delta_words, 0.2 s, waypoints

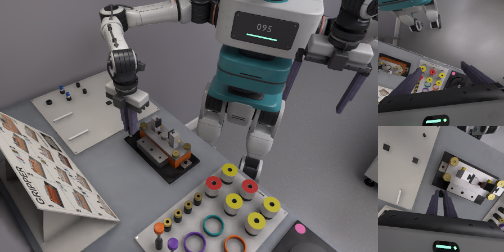R -144 671 643, 0 100 0, 86 0 -52, 14. L 358 439 557, 0 100 0, 96 0 -29, 128. Base. Camera 1613, 5 71 71, 100 -8 0

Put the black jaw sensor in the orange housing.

R right 47 up 3 near 26 ccw 1 close 14 L right 0 tipaway 0 B500500500
